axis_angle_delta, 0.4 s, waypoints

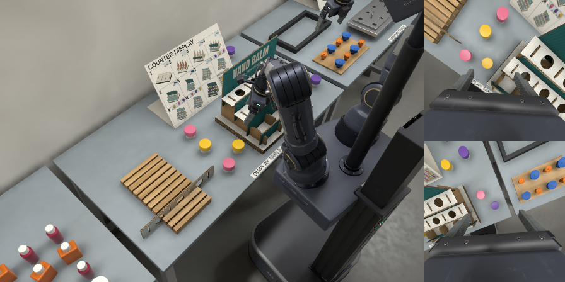R 434 -336 329, 20 -3 -98, -15 -99 0, 110. L 337 187 217, 23 20 -95, 68 -73 2, 91. Base. Camera -310 854 1183, 50 -38 -78, -61 -79 0

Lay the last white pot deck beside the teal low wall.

right position: 0.0 0.0 0.0; rotation: -0.96 -0.24 -0.11 0.1
left position: -1.9 6.7 1.4; rotation: -0.46 0.07 0.88 25.0
base: 0.0 0.0 0.0
